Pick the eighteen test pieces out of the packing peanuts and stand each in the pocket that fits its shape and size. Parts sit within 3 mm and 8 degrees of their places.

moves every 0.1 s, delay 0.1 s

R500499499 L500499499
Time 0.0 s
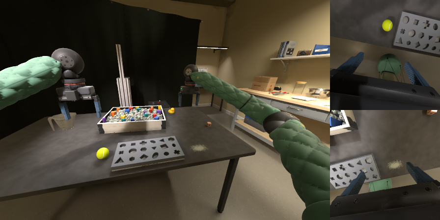C521 R537558431498600498597502522110e628558356 L414551356498600500599502514110e324550288 E490520

R500496499 L500497499
R500491499e495494503 L500491499e502495504
R500483499e496486503 L501483499e502487504
R501476498e496479503 L501476498e502479503
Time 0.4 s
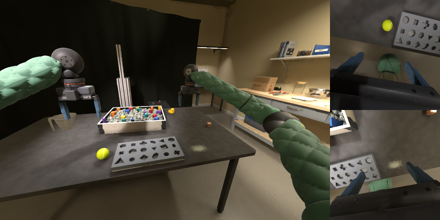C521 R537558431498600498597502522110e628559356 L414551356498600500599502514110e324552288 E490520

R501472498e494478503 L501472498e502479504
R500471499e493478504 L500471499e503479505
R500472499e493478504 L500472500e503479505
R500478499e495481503 L500477499e502482504
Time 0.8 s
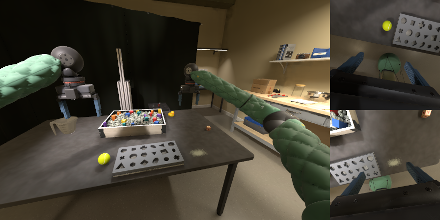C521 R537556431498600498597502522110e628558356 L414549356498600500599502514110e325551288 E490520

R500478499e495481503 L500478498e502482504
R500477499e495480503 L500477499e502481504
R501477499e495480503 L500477499e502480503
R501480498e495484503 L501480499e502484504
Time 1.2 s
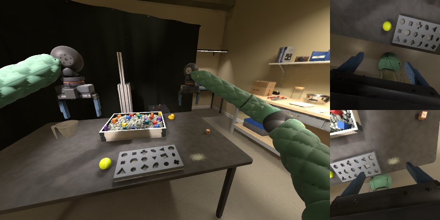C521 R537556431498600498597502522110e628558356 L414549356498600500599502514110e325551288 E490520

R500480499e495484503 L501480498e502484504
R500482499e495483503 L500482499e501483503
R500487499e496487503 L500487499e501488502
hold
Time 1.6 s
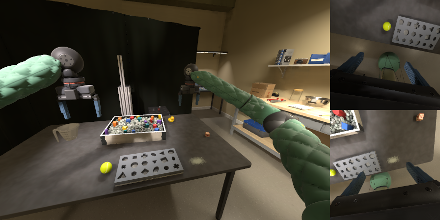C521 R537558431498600498597502522110e628558356 L414550356498600500599502514110e324551288 E490520

hold
hold
hold
hold
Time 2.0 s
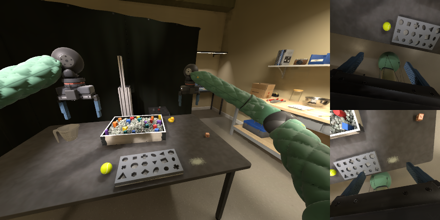C521 R537558431498600498597502522110e628557355 L415550356498600500599502514110e324550288 E490520

B501501499
B503505493
L500499499 B507511484
B512519475
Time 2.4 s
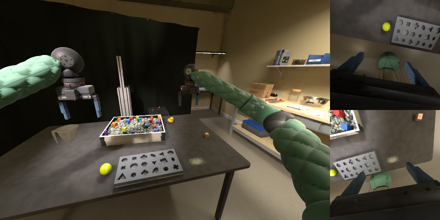C521 R537557431498600498597502522110e627557357 L414550356498600500599502514110e324550287 E490520

B516525467
B520531458
B524536450
B528541442
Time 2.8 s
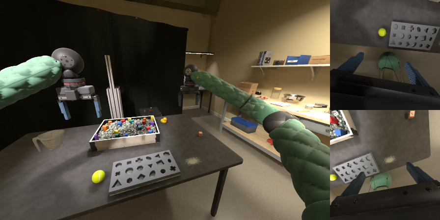C521 R537558431498600498597502522110e627557358 L414550357498600500599502514110e325550284 E490520

B530544439
B533547435
B535550431
B535550430
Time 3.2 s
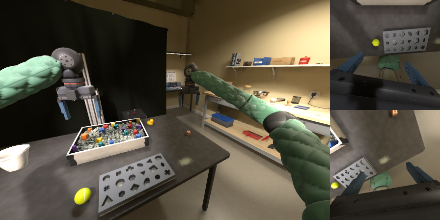C521 R537557431498600498597502522110e627557358 L414550357498600500599502514110e325550282 E490520

B535550430
B534549431
B533547434
B530544439
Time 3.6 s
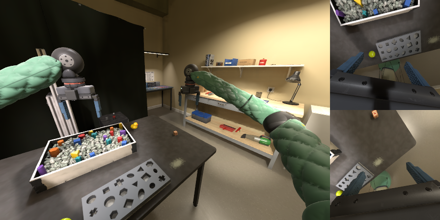C521 R538557431498600498598502522110e628557357 L415550356499600500599501514110e326550283 E490520

B528542442
B525537450
B522532456
B517525465
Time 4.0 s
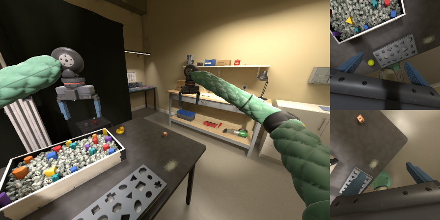C521 R538557430498600498597502522110e628557356 L415550356498600500599502514110e326550284 E490520

B512519474
B508512483
hold
hold
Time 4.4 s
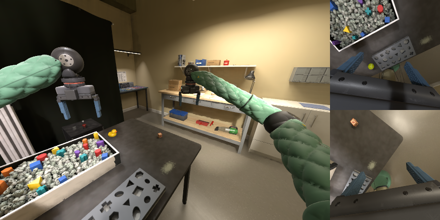C521 R538557430498600498598502522110e629557355 L415550356498600500599502514110e325549287 E490520

hold
hold
hold
hold
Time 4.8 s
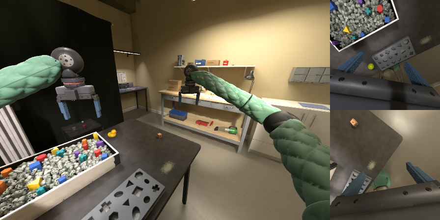C521 R537557431498600498597502522110e628557356 L415550356498600500599502514110e324550288 E490520

hold
hold
hold
E509505
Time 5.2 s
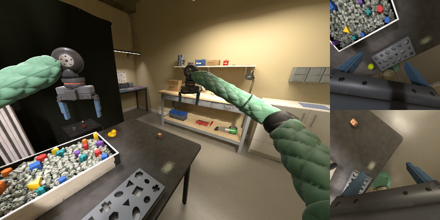C521 R537557431498600498597502522110e628557355 L415550356498600500599502514110e324550288 E490520

R500499499 E532521
L500499499 E565542
E595562
E611571
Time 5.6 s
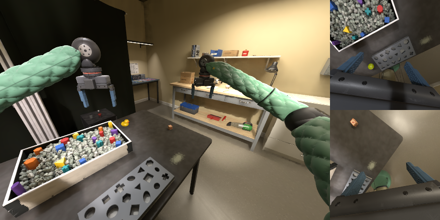C527 R568555423498600498600502507110e646555335 L435548368498600500600502499110e335547313 E498525

E605567
E579551
hold
hold
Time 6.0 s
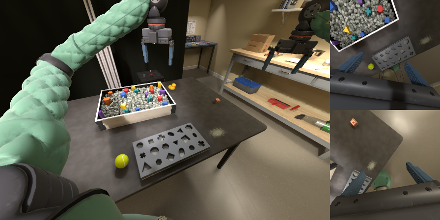C542 R640549381497600499594502467110e677549269 L497542383499600501591502459110e384542373 E522541

hold
hold
hold
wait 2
L500502506500500500460e501497500
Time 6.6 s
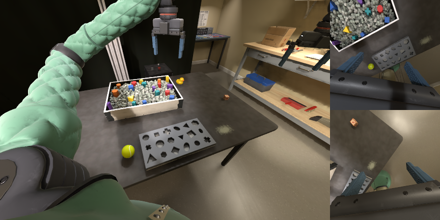C543 R647549375497600499593502463110e678548261 L503542384499600501589502455110e390541378 E524542

L500507514500500500460e496490497
L499514528500500500460e494485495
L500519540500500500460e494480494
L500522548500501500467e497479495
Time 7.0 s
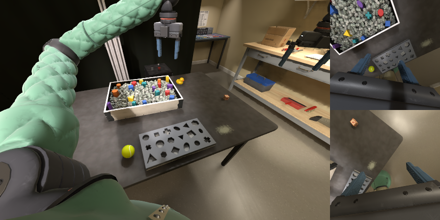C543 R647549375497600499593502463110e678548261 L504546392498600500589502455068e387537377 E524542

L500522550e505491501
L501522551501501499500e513504507
L502524551501501499500e516512510
L502525552501502500500e519513511
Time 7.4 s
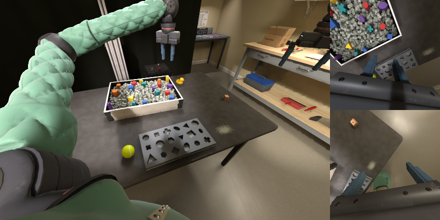C543 R647549375497600499593502463110e679548261 L504556413499600500589501454041e387532376 E524542

L501525550e522513512
L501526549501501500500e523513512
L501524546501502500500e522513511
L501526547e524513511
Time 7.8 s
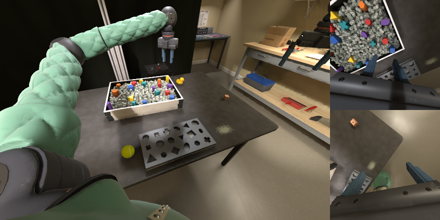C543 R647549375497600499593502463110e678548261 L505567434498600500588501452041e393536379 E524542

L501528547501502500500e527514512
L501528548e528514511
L502530548501502500500e534513513
L502530547
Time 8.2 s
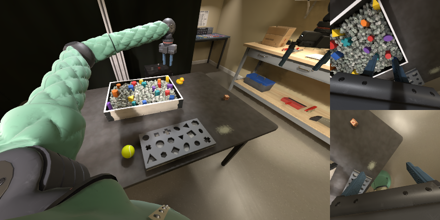C543 R647549375497600499593502463110e679548261 L505579455498600500587502450041e401540382 E524542

L503530545501501500500
L502531544501501499500
L501532544501502500500
L500533542
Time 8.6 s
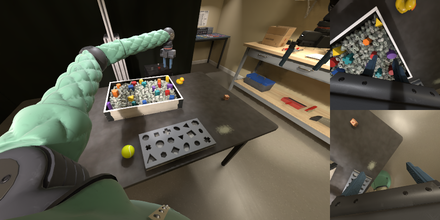C543 R646549374497600499593502463110e678548261 L506592474499600500586501448041e412545386 E524542

L501535540501501500500
L501536539
L502534536
L502527527
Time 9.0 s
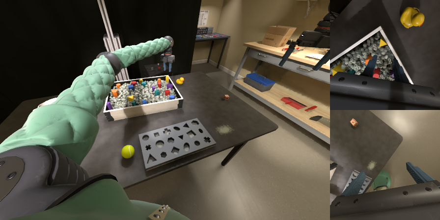C543 R646549374497600499593502463110e678548261 L506607491499600500585501447041e427552389 E524542

L501518516
L500509507
hold
hold
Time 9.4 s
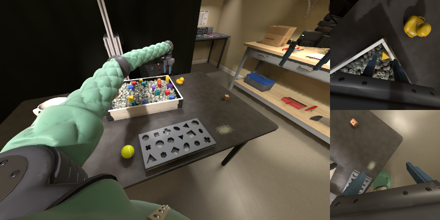C543 R646549374497600499593502463110e678548260 L506614498499600501585502447041e438556390 E524542

hold
L500503497
L501507496
L500514495
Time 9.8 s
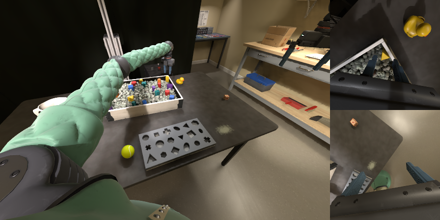C543 R646549374497600499593502463110e678548261 L506615497499600501585502447041e438557390 E524542

L500519495
L499518496
L500511498
hold
